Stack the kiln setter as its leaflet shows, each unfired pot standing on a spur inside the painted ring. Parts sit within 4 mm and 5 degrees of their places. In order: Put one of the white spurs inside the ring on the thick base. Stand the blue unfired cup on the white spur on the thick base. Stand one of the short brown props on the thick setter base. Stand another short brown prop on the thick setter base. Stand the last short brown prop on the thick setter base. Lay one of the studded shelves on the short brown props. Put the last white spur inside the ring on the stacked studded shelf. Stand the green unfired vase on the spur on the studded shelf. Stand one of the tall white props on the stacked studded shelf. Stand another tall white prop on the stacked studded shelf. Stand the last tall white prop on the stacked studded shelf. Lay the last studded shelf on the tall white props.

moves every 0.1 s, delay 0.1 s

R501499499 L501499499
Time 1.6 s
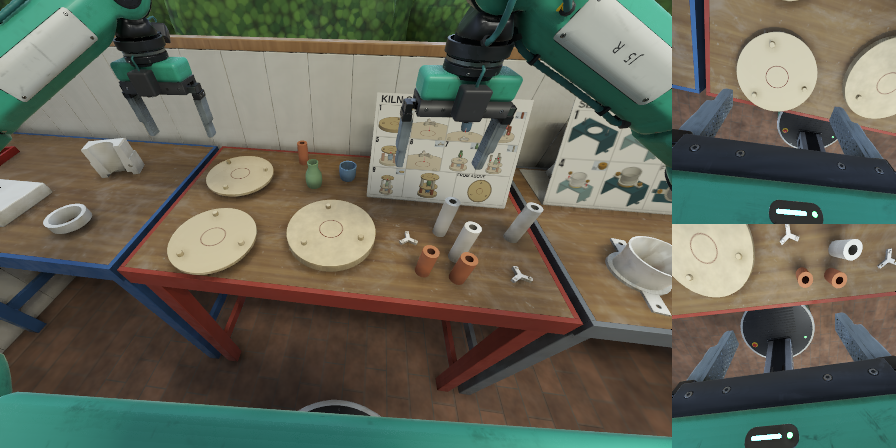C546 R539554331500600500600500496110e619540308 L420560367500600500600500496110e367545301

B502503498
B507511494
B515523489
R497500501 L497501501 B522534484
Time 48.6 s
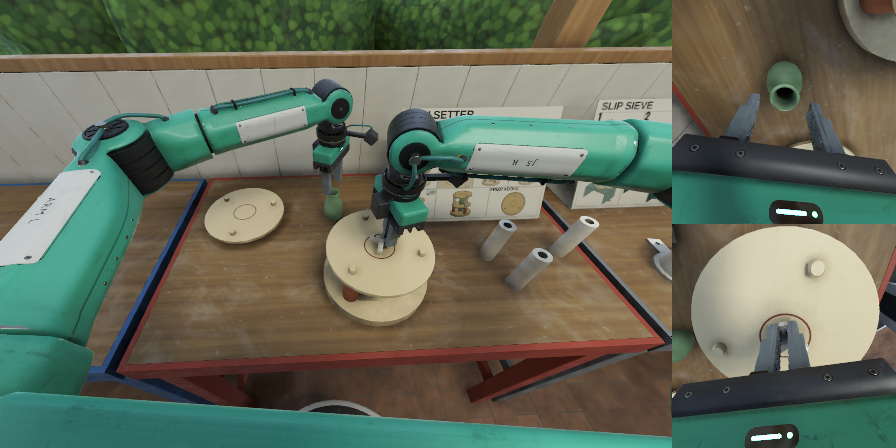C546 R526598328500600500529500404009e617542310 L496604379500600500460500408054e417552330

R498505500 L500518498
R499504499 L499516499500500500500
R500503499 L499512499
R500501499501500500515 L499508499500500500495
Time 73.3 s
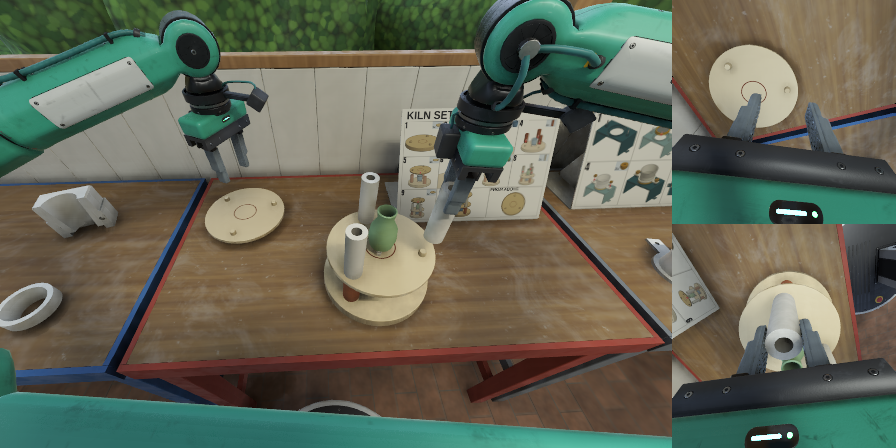C546 R544567322501600500487500401035e631525294 L446575353500600500460500408050e371543305

hold
hold
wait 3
R501500499
hold
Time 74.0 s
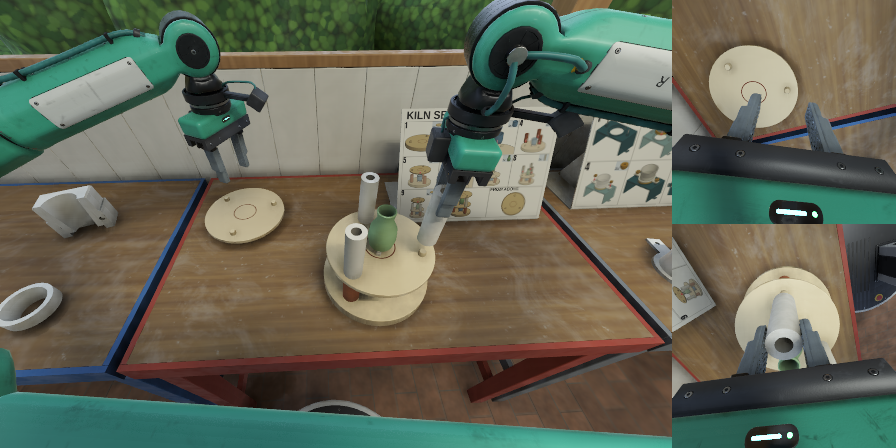C546 R542568322500600500487500401035e630525295 L446575353500600500460500408050e370543305

R501499498
hold
hold
R501506499
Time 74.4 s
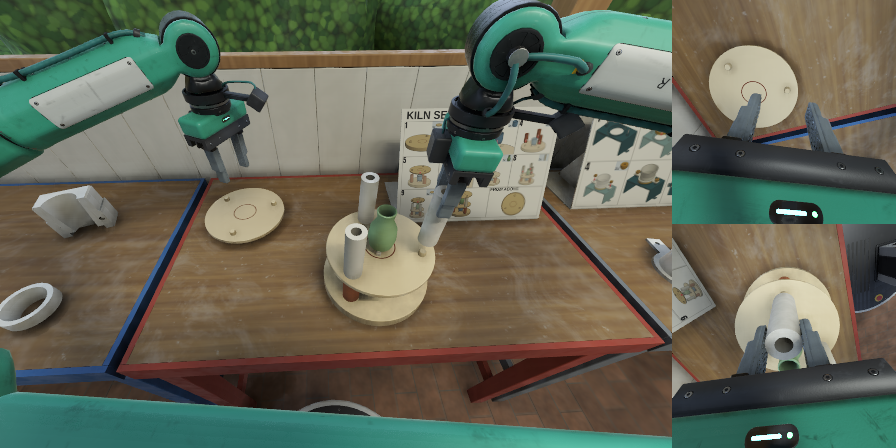C546 R542568322500600500487500401035e630525295 L446575353500600500460500408050e370543305

R501514499
R501519498
R500519498
R500515498
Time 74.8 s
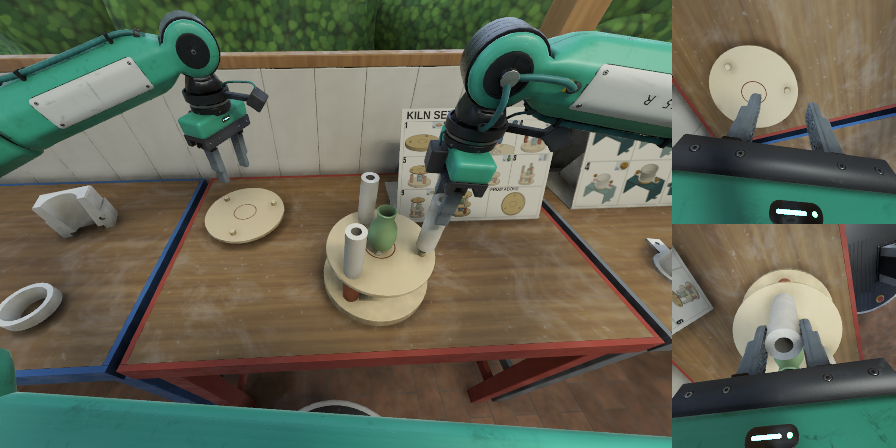C546 R543574322500600500487500401035e631528295 L446575353500600500460500408050e370543305

R500510499
R500507499
R500505499
R501502499
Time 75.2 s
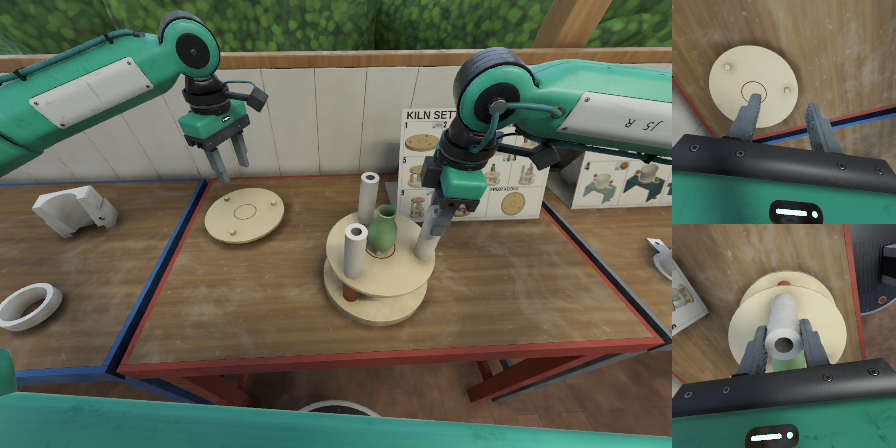C546 R542579322500600500487500401035e631531296 L446575353500600500460500408050e370543305

hold
hold
R500501499500500500515
hold
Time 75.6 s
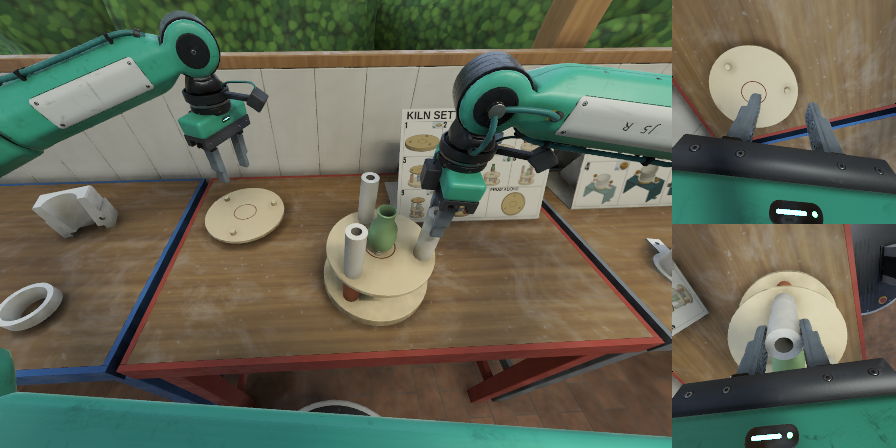C546 R543580322500600500487500401035e631531296 L446575353500600500460500408050e370543305

hold
hold
R501493498 L503502500500496500500
R501482498e498490498 L510507502500488499500
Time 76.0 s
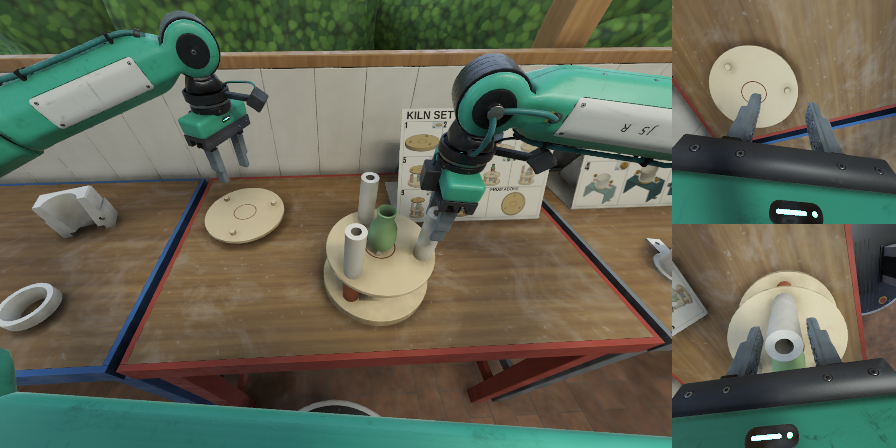C546 R543580322500600500487500401050e631531296 L446575353500600500460500408050e370543305

R501473501500501500500e497485497 L517512504500479499500
R500469505500504500500 L521515505500472499500
R499475517500511500500 L523516506500468498478
R498486533500522499500 L522516507500467498500
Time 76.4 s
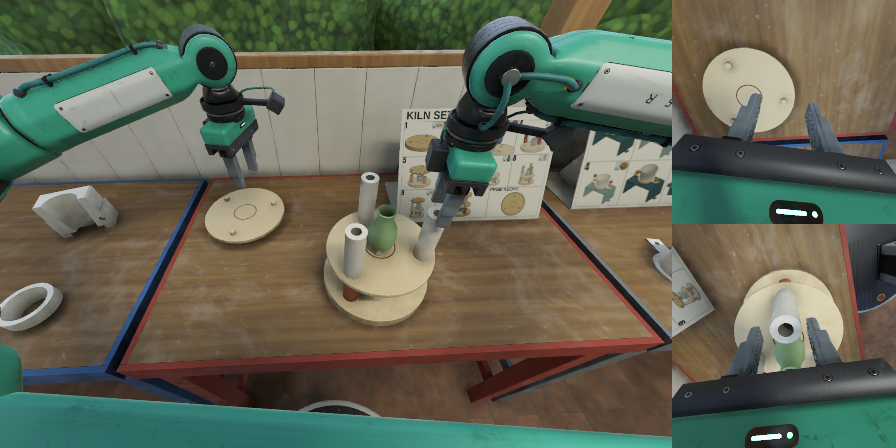C546 R543569324500600500483500402050e629525295 L454580356501600500493500400050e375545310

R497498544500531499478 L521517508500466498500e514504511
R495505547500536499500 L520519507500466498500e513504510
R492509545500538499500 L519519506501466498500e512505509
R489511542500538499500 L519520505501466498500
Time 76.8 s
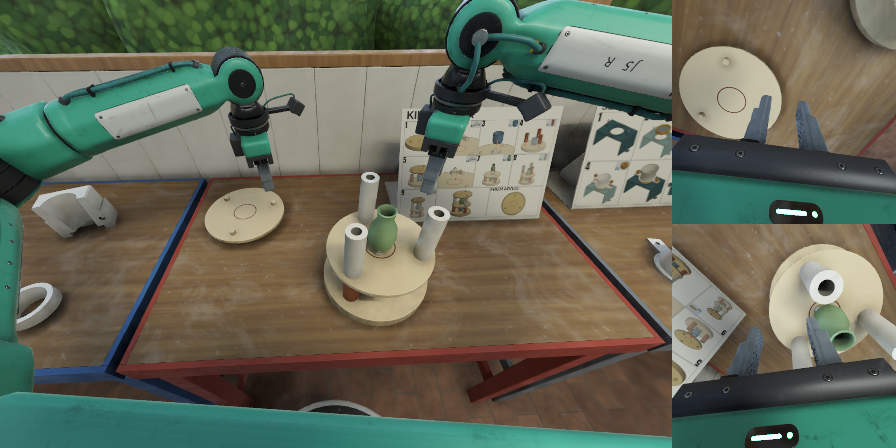C546 R541568340501600499446500416050e624523299 L462587359503600501536500407028e379546313

R486512539500538499500 L520523505501466499500
R484513538500538499500e470499520 L522529506501466499500
R481514536500538499500e468500520 L521534506502471499500
R478515535500538500500e466502520 L517537504502478499500
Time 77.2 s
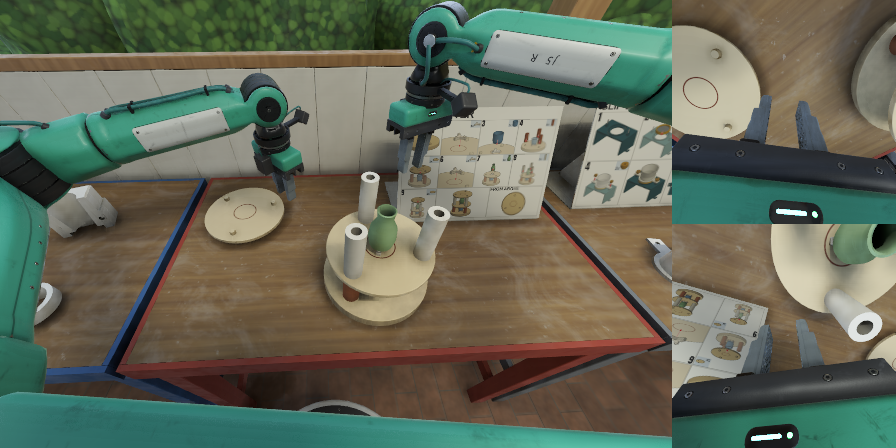C546 R535573357502600496410500457028e612523307 L470598362503600504576500436028e386550317

R474517534500538500500 L511533502501486499500
R472518533500538500500 L504524501
R469521531500538500500 L501513500500498500500
R466526529500538500500
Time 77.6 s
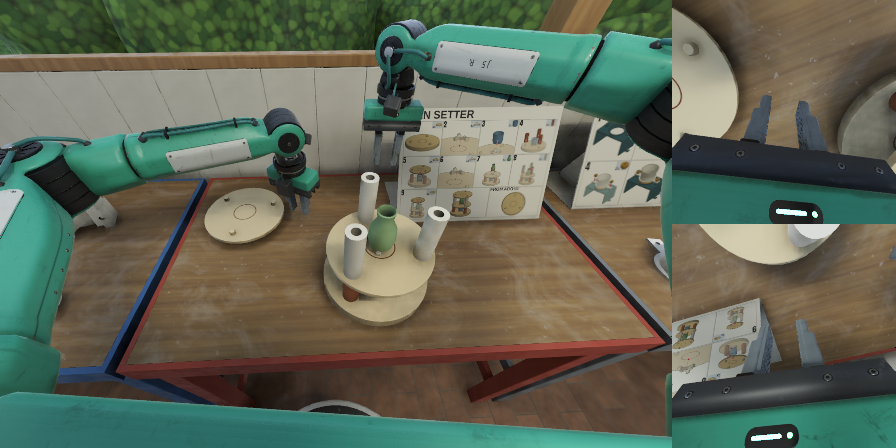C546 R525580372500600494401500511028e597524315 L475612363503600506589500454028e389556320

R465533527500536500500
R463541526500534501500
R466547522500529501500 L501499499
R475549514501520500500
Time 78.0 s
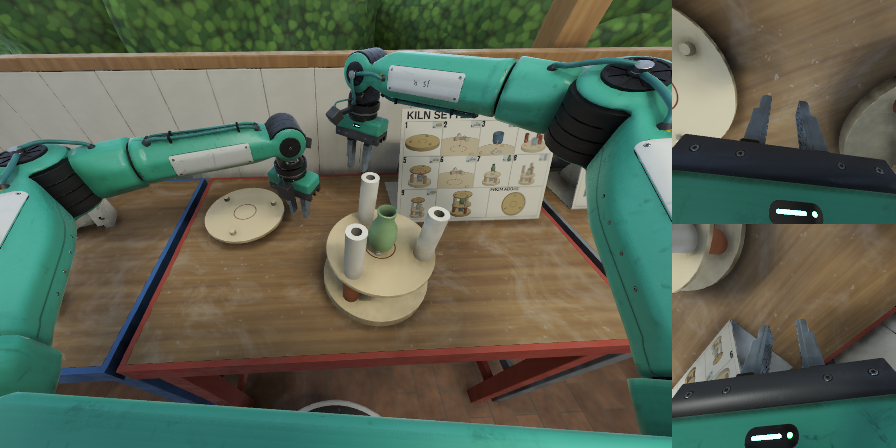C546 R510594384496600494420501560028e579532322 L475613363503600506589500455028e390557320

R485543507501511500500
R493531502501505500500
R498517500
hold
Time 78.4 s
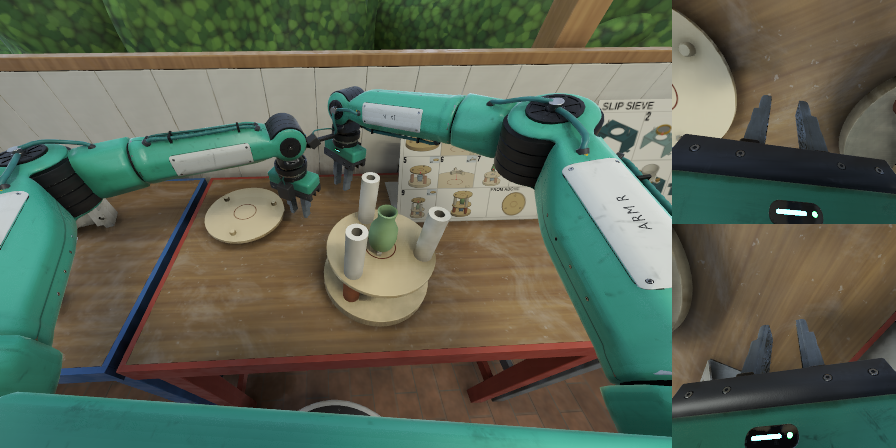C546 R502612388496600495434501575028e570542325 L476613363503600506589500455028e390557320

hold
hold
hold
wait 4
B500504505
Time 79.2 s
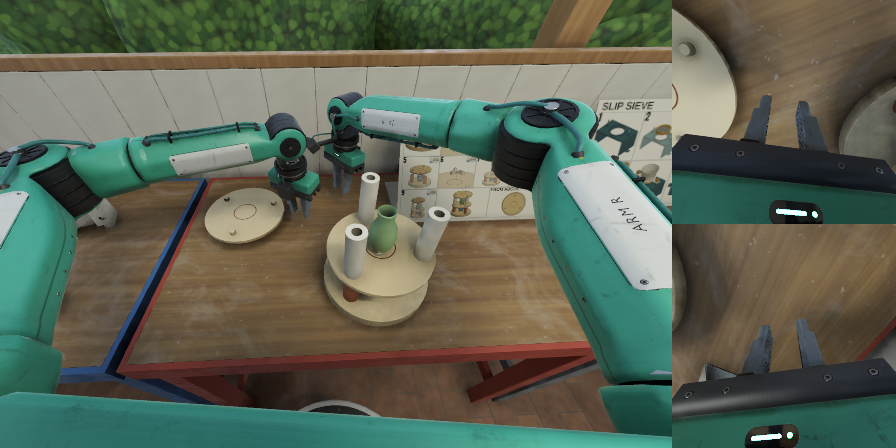C546 R502613388495600495434500575028e570543326 L475613363503600506589500455028e390557320

B500516519
R499499498 B499531537
B498541549
B498542551
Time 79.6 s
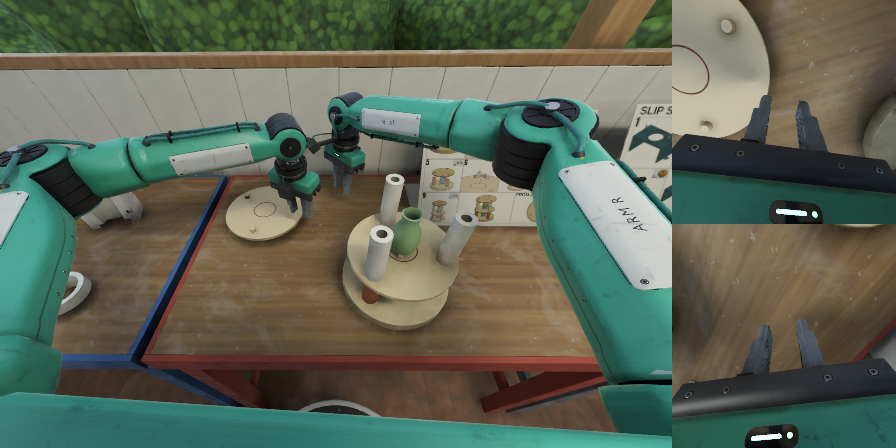C546 R501613388495600495434500575028e569543325 L475613363502600506589501455028e389557319

R500498499500500500500 B499534542
B499520525
hold
hold
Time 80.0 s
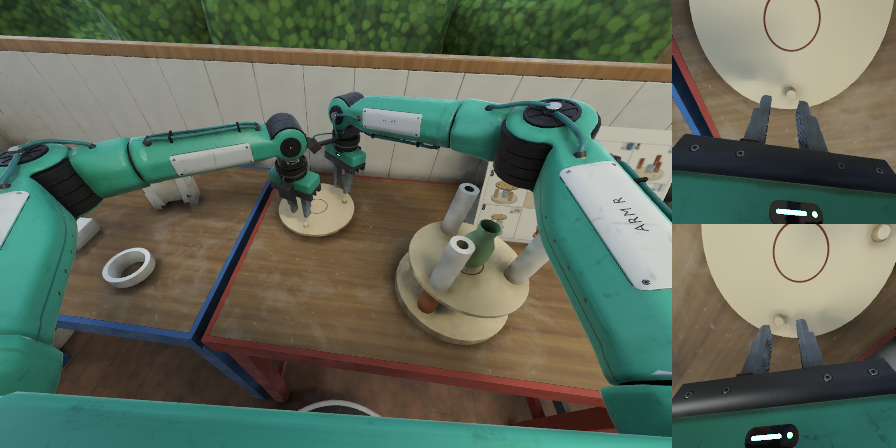C546 R504613388496600495434501575028e573543325 L477613363504600506589500455028e393557320

hold
hold
hold
hold
